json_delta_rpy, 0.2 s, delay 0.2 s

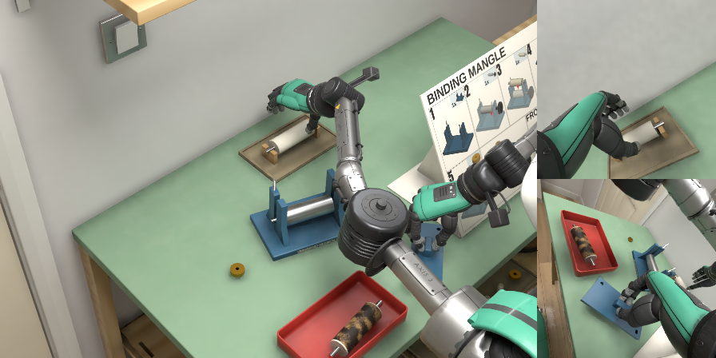R 375 10 900, 0 0 -100, 76 65 0, 9, tips 17 32 125, 23 56 126, 6 55 124, -10 43 56, -22 42 51. L 781 -60 906, 26 -10 -96, -97 1 -26, 61, tips 15 -9 124, 21 -85 125, 4 -85 125, -13 -85 122, -28 -88 109. Base. Camera -108 850 1967, 52 -49 -70, -68 -74 1

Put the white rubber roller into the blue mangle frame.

{"right": {"grip": 0.00}, "left": {"position": {"x": -0.2, "y": -1.3, "z": -7.6}, "little": {"little_x": -0.1, "little_y": 1.0, "little_z": 0.0}}}
